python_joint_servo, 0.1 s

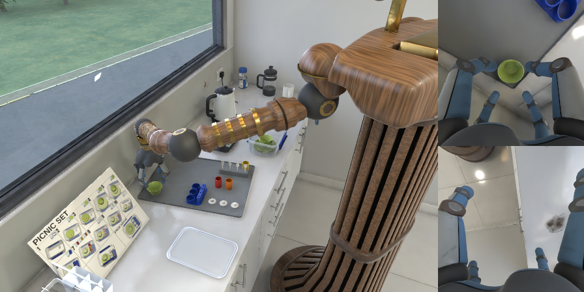R joints 71 73 -105 103 71 -80 61, 607 -424 120, -1 2 -100, 90 -43 -2, 195, tips 0 -110 179, 146 0 158, 0 110 179, -146 0 157. L joints 70 77 -105 75 81 -72 38, 664 616 102, 0 0 -100, -87 -49 0, 89, tips 0 54 179, 54 0 179, 0 -54 179, -54 0 179. Torso joints 502. Base. Camera -478 1032 1102, 67 -47 -57, -59 -81 -2
right.servo_j([1.246, 1.282, -1.831, 1.796, 1.245, -1.389, 1.062])
right.gripper.move(0.195)
right.move_thumb(0.000, -0.110, 0.179)
right.move_index(0.146, 0.000, 0.158)
right.move_middle(0.000, 0.110, 0.179)
right.move_ring(-0.146, 0.000, 0.157)
left.servo_j([1.222, 1.340, -1.830, 1.316, 1.406, -1.265, 0.665])
left.gripper.move(0.089)
left.move_thumb(0.000, 0.054, 0.179)
left.move_index(0.054, 0.000, 0.179)
left.move_middle(0.000, -0.054, 0.179)
left.move_ring(-0.054, 0.000, 0.179)
torso.move(0.502)
base.move(0.000, 0.000, 0.000)

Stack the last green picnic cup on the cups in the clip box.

right.move_index(0.145, 0.000, 0.158)
right.move_ring(-0.145, 0.000, 0.158)
left.servo_j([1.223, 1.341, -1.830, 1.322, 1.405, -1.266, 0.669])
left.move_ring(-0.055, 0.000, 0.179)
